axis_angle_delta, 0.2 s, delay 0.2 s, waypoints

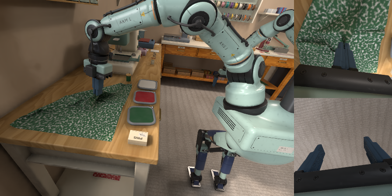R 363 3 685, 0 0 -100, 0 100 0, 94. L -161 744 826, -7 10 -99, -34 -94 -7, 2. Camera -609 524 1118, 84 3 -55, 10 -99 9

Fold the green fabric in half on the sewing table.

right position: 0.0 0.0 -0.1
left position: 4.5 3.6 4.8; rotation: 0.35 0.29 -0.89 19.8; gripper: 0.0
